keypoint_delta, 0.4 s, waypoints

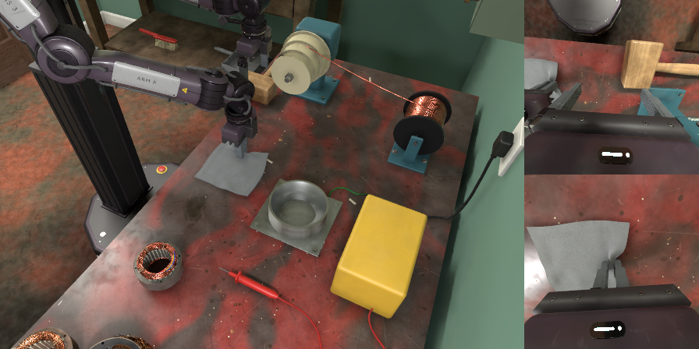R -61 747 728, 0 100 -1, 42 0 91, 12. L -24 627 923, 0 100 0, 46 0 89, 110. Camera 762, 0 76 65, 100 1 0

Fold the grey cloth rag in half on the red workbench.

R498504496501499505498499497 L500500500500500500500500500
